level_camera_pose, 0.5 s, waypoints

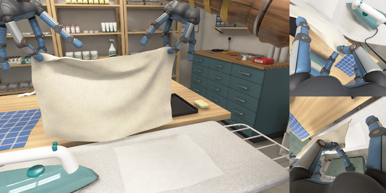R 89 91 719, -33 94 -9, 52 10 -85, 0, tips 0 -10 175, 115 0 177, -4 10 173, -116 0 177. L -314 84 587, 25 96 9, 3 8 -100, 1, tips 0 10 175, 123 0 175, -4 -11 175, -116 0 177. Camera 424, -1 35 94, 100 2 0
R522523430467594491552510415000t500500500i500500500m500500500r500500500 L422521397525596509503508400001t500500500i500500500m500500500r500500500

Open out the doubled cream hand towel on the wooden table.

R523520428467594489557511419000t500503498i498500501m504496498r502500501 L421520394526596509502509400000t500485490i507500496m504523484
